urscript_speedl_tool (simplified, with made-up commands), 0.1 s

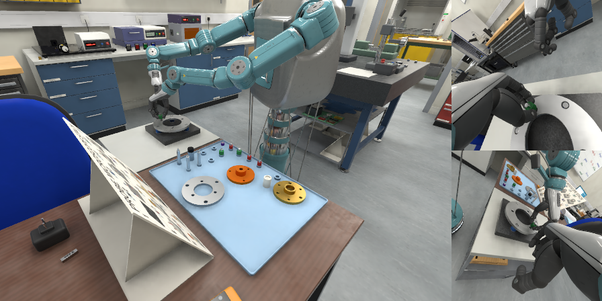R -328 412 1141, 0 100 1, 20 1 -98, 30, tips 16 16 107, 16 78 107, 6 44 74. L -292 437 985, 0 100 0, 99 0 -13, 11, tips 15 -33 123, 24 -59 125, 6 -59 125. Base. Camera 514, 2 53 85, 100 -3 0

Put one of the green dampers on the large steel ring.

right: speedl(in_tool([0.000, 0.000, 0.000, 0.00, 0.00, 0.00]), a=5)
right: rq_move(176)
right: set_thumb([0.000, 0.000, 0.000])
right: set_index([0.000, 0.000, 0.000])
right: set_middle([0.000, 0.000, 0.000])
left: speedl(in_tool([-0.001, -0.001, 0.017, 0.00, 0.00, 0.00]), a=5)
left: rq_move(255)
left: set_thumb([0.011, -0.002, 0.005])
left: set_index([0.000, 0.000, 0.000])
left: set_middle([0.000, 0.000, 0.000])
set_base([0.000, 0.000, 0.00])
